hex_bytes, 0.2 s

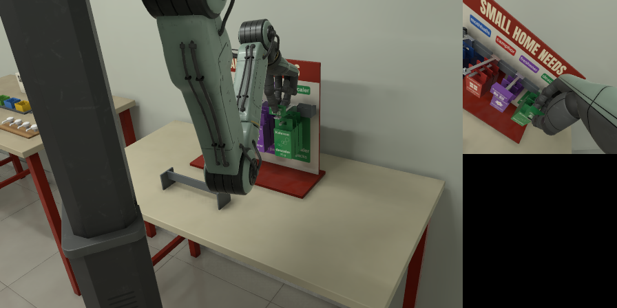R 93 464 1139, 0 100 0, 56 0 83, 8, tips 19 41 148, 30 69 150, 7 68 150, -13 52 67. Base. Camera 1522, -4 47 88, 100 9 0

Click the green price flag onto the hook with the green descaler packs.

8027FC818800800800FFF800800800800800800800800800800800800800800800
